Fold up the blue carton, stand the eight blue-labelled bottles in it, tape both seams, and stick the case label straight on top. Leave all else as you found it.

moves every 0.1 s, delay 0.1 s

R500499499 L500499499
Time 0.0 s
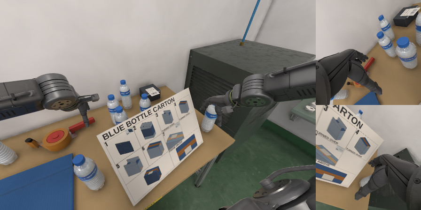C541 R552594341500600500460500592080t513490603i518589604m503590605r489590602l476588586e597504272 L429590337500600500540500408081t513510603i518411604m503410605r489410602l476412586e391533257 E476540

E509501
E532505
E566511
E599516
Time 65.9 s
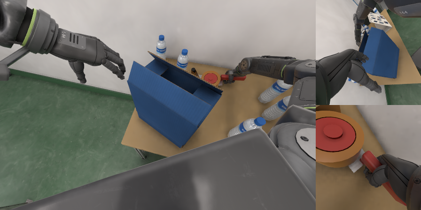C561 R605655375504597475497525597000t514543598i521546602m502525585r490522577l483528578e602564302 L464560303497599516402500481080t512507604i518414605m504414605r490414602l476415587e381526253 E483560

Rm499496494
Rm498496493
Rt497483505i495488493m503500496r503500495l503498495
Rt497478504m503497492r503499494
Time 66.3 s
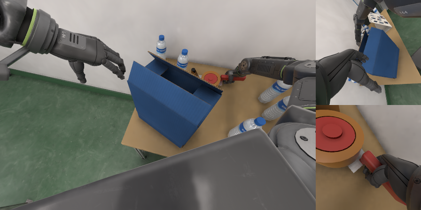C561 R605655375503597475497525597000t514543598i522545601m501524581r490521576l483528578e602564302 L464560303497599515402500481080t512507604i518414605m504414605r490414602l476415587e381526253 E483560

Rt496474505m503496491l503497495
Rt494478502i496495497m504497490
Rt493485502m504499492l503498496
R500499499500499498500t494493500i499498499m503501494l502498496
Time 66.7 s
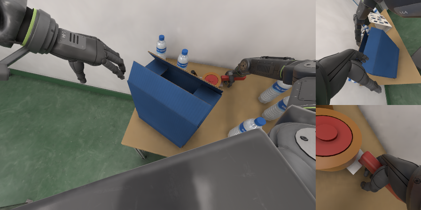C561 R605656375505597475497526597003t510513603i517536596m506521571r493521573l484527576e602564302 L464560303497599515402500481080t512507604i518414605m504414605r490414602l476415587e381526253 E483560

Rt496500500i500498499m501501497r500500499
Rt499508498l501498496
hold
Rt501504498i499497498
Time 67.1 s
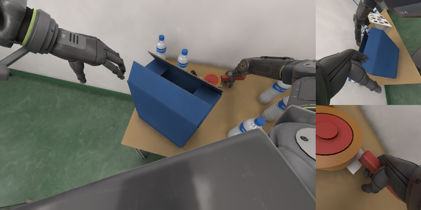C561 R606656375506596475497526597003t506513603i518535595m508522569r493521572l484527574e602564303 L464560303497599515402500481080t512507604i518414605m504414605r490414602l476415587e381525253 E483560

Rt502502499i498495496
Rt502500500i498494495l501498496
R499498499t502499501i498494496
Rt502497501i499495496
Rt501499501i499495496r500500499l501498496
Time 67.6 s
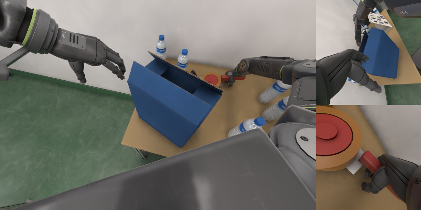C561 R606656375506596474497526597000t509514602i516532592m507522569r493521572l483527574e602564303 L464560302497599515402500481080t512507604i518414605m504414605r490414602l476415587e381526253 E483560

hold
R499497499
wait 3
Rt495503501i500496494m497503498r500502497l502500496
Rt497511501m496503498r500499494l504497493
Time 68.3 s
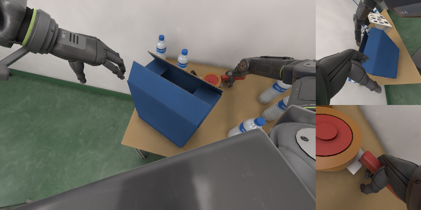C561 R605656375506597475497525597004t510510603i516531591m507522569r493521572l483527574e602564303 L464560303497599515402500481080t512507604i518414605m504414605r490414602l476415587e381526253 E483560

hold
R500498499t501510501i500497498
Rt501506501r500499496l503497494
Rt501505500m500501498
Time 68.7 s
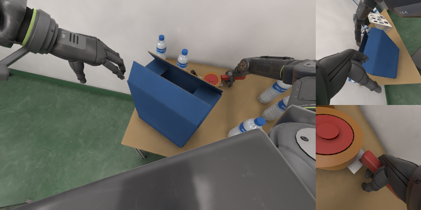C561 R605656375506597475497525597000t508515604i517531588m504524568r493521569l484527573e602564303 L464560303497599516402500481080t512507604i518414605m504414605r490414602l476415587e381526253 E483560

Ri499495497r500499497
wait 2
R499487499e501490502 Lt500503499i500496499m500496500r500496500l500497498
R499475499e506484498
R499461499
